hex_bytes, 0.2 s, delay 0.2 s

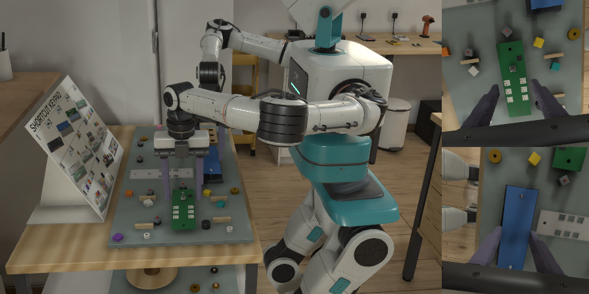R -29 597 1220, 0 100 0, -100 0 -9, 57. L -89 586 980, 0 100 0, 100 0 8, 68. Base. Camera 653, 0 42 91, 100 -1 0

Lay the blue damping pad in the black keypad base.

80A80980480080080099D8017FB89680080080077B800800800
